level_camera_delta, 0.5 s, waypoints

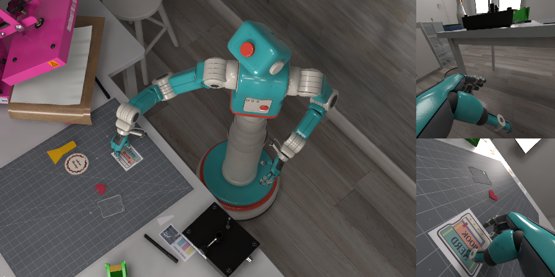R -211 1661 838, 15 99 -5, -64 6 -76, 26, tips 10 6 82, 10 56 83, 4 28 49, -7 27 43, -14 26 39. L 271 1762 823, -73 68 0, 2 2 100, 63, tips 10 8 81, 14 -69 82, 3 -70 83, -8 -70 80, -19 -69 68. Camera 2436, 4 88 48, 100 -5 0

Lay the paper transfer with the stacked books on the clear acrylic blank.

R499500499500500500501t500500500i500500500m500500500r500500500l500500500 L500500500500500500500
